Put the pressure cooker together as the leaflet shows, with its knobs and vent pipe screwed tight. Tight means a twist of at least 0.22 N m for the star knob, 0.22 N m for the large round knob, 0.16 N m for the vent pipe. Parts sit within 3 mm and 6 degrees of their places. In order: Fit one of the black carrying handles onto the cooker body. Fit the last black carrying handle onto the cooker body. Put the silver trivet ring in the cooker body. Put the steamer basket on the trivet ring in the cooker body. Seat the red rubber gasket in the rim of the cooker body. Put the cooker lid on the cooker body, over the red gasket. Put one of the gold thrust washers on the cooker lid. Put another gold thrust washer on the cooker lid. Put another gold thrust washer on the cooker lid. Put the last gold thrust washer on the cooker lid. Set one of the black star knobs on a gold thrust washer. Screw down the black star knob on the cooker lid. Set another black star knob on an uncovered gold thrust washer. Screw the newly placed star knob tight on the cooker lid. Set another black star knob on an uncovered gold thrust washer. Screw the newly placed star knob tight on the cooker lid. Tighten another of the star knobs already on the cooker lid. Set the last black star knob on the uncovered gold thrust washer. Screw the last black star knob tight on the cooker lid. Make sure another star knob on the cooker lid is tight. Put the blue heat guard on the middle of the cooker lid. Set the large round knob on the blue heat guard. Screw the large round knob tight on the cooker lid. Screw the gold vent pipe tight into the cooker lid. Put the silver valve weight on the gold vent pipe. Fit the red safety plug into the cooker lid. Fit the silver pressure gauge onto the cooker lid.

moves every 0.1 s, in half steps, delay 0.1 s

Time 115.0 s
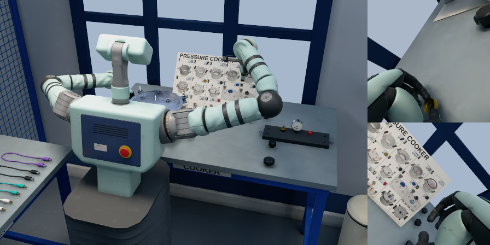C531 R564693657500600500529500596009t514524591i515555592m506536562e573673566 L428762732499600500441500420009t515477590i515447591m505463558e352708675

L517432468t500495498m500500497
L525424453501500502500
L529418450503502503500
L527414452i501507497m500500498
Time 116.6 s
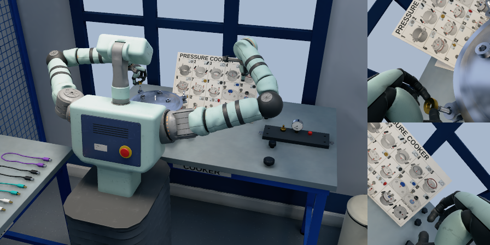C531 R564693658500600500529500596009t514524591i515555592m506536562e573673566 L448718700494600504440500420009t515476591i515447592m505462553e362680679

hold
L499502498
L500506500
L500508500
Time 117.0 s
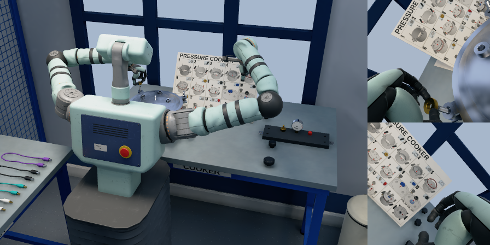C531 R564693657500600500529500596009t514524591i515555592m506536562e573673566 L448718700494600504440500420009t515476591i515447592m505462553e362680679

L499508498
L499508498
L498508499
L497508497
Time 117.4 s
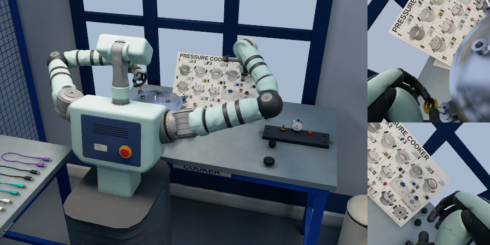C531 R564693658500600500529500596009t514524591i515555592m506536562e573673566 L449721700494600504440500420009t515476591i515447592m505462553e362682680

L498510499
L500510500
L499508498
L499508498
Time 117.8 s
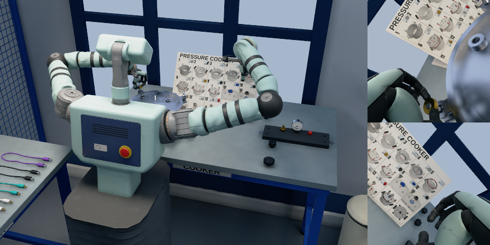C531 R563693657500600500529500596009t514524591i515555592m506536562e573673566 L449724700494600504440500420009t515477591i515447592m505462553e362683680

L498508499
L498508499
L499510498
L499510498
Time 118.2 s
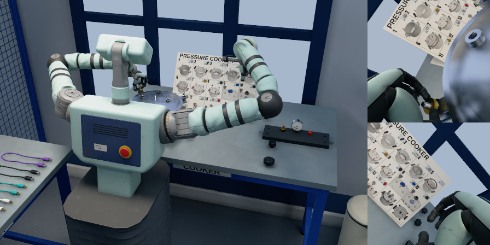C531 R564693657500600500529500596009t514524591i515555592m506536562e573673566 L449726700494600504440500420009t515477591i515447592m505462553e362684680

L498508499
L498506499
L499496498
L499496498
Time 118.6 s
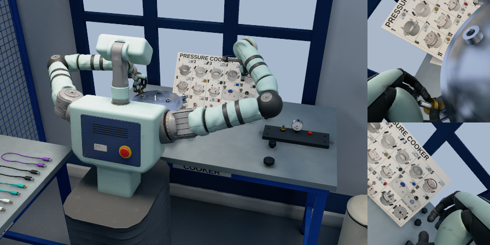C531 R563693657500600500529500596009t514524591i515555592m506536562e573673566 L448727700494600504440500420010t515477591i515447592m505461552e362686680

hold
hold
hold
hold
L498496499500498500500t499495498i501505498
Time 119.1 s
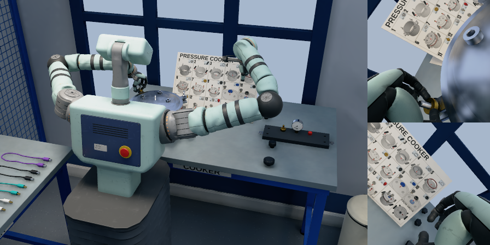C531 R563693657500600500529500596009t514524591i515555592m506536562e573673566 L449727700494600504440500420009t515477591i515447592m505462552e362685680

L498496499500496500500t500498499i501502499
L499496498502496499500t500501500i500499500
hold
Lt500502500i499498500
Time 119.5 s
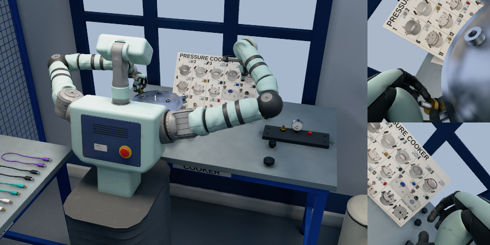C531 R564693657500600500529500596009t514524591i515555592m506536562e573673566 L449727700494600505442500418011t515477591i515446592m505462553e362685680

L498498499t500503500i500498500
Lt499505500i499495499
Li499495500m500501504
Lt500501500
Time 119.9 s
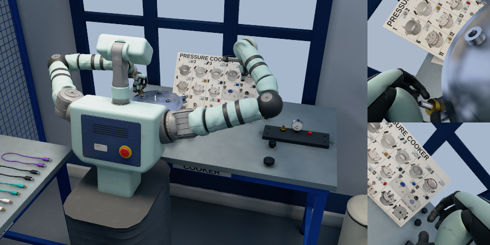C531 R564693658500600500529500596009t514524591i515555592m506536562e573673566 L449727700494600505442500418017t514482591i514442591m505462553e362685680

L497486497m500501509
L499474498t500500499i500499500m500500507
L494460495500502500500i500498500m500500506
L488452489500508500500m500500502
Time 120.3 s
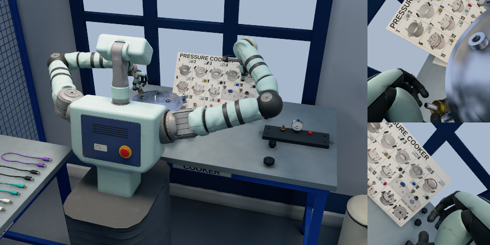C531 R564693658500600500529500596009t514524591i515555592m506536562e573673566 L448723700494600504442500419018t514482590i514439592m505463561e362683680

L475458480500518500500t500501500
L462470470498528501500
L454480464498534499500
L451488462498534499500
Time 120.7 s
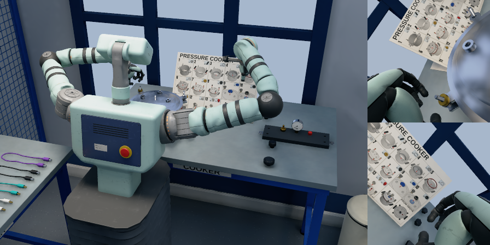C531 R564693657500600500529500596009t514524591i515555592m506536562e573673566 L443715695495600505430500429020t514483590i514438592m505464563e355680676

L452500464498534499500
L456510465498536499500
L459518466498536501500
L458524465496536501500
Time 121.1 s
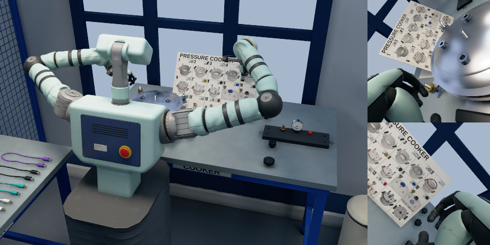C531 R563693657500600500529500596009t514524591i515555592m506536562e573673566 L433717687497600506413501450020t514483590i514438592m505464563e342681667

L456528465496536499500
L457530467498534499500
L459532468498534501500
L462534470496536501500
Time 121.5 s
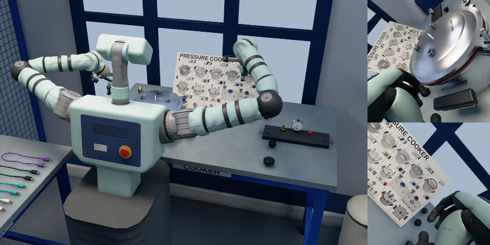C531 R563693657500600500529500596009t514524591i515555592m506536562e573673566 L424723680499600505403500475020t514483590i514438592m505464563e331682657

L464536471496536501500
L464538471498536501500
L464538471498536501500
L467538472498534501500
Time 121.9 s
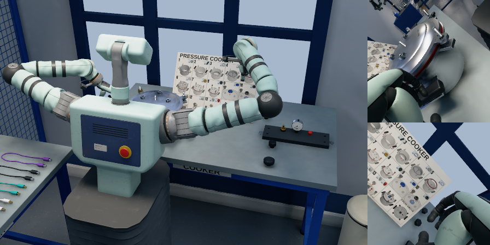C531 R563693658500600500529500596009t514524591i515555592m506536562e573673567 L416732674500600503400500502020t514483590i514438592m505464563e326681649

L467538472498536501500
L464540471498536501500
L464540471498536501500
L464540469497536503500
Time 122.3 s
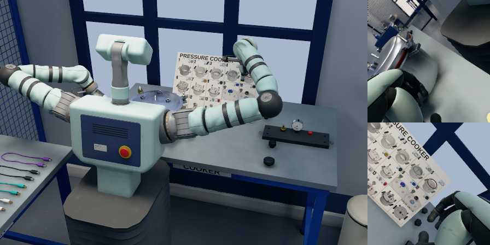C531 R563693658500600500529500596009t514524591i515555592m506536562e573673567 L409741668501600502404500529020t514483590i514438592m505464563e324681644

L464542469499536502500
L464540471499536502500
L470532478499530502500
L480522483498520501500
